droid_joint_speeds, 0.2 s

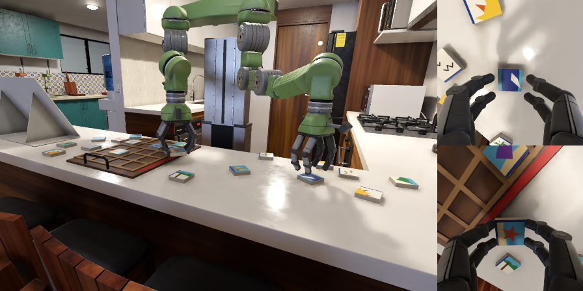R joints -35 20 45 41 130 134 30, 516 108 1012, 0 0 -100, -71 71 0, 47, tips 18 -32 146, 18 32 146, -18 32 146, -18 -32 146. L joints 41 0 73 29 135 128 -121, 443 514 1004, 0 0 -100, 82 -57 0, 53, tips 19 35 147, 18 -35 146, -18 -34 147, -18 34 147. Torso joints 825. Base. Camera 1122 546 1225, -87 -42 -26, -44 90 2

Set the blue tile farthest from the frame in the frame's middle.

[0.16, 0.08, 0.13, -0.33, 0.12, -0.18, -1.65, 0.74, 0.000, 0.000, 0.000, 0.000, 0.000, 0.000, 0.000, 0.000, 0.000, 0.000, 0.000, 0.000, 0.00, 0.00, 0.00, 0.00, 0.00, 0.00, 0.00, 0.57, 0.000, 0.000, 0.000, 0.000, 0.000, 0.000, 0.000, 0.000, 0.000, 0.000, 0.000, 0.000, 0.000, 0.000, 0.000, 0.00]
